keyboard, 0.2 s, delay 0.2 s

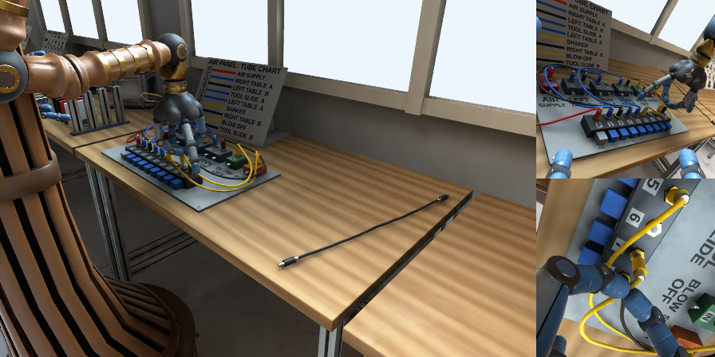R -244 411 1000, 0 100 0, 89 0 46, 0, tips 0 -8 165, 121 0 174, 0 10 165, -121 0 174. L -665 261 1172, 98 -2 19, 5 -95 -32, 195, tips 0 110 179, 110 0 179, 0 -109 179, -109 0 179. Camera 505, 0 44 90, 100 0 0

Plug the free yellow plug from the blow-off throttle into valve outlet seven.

-
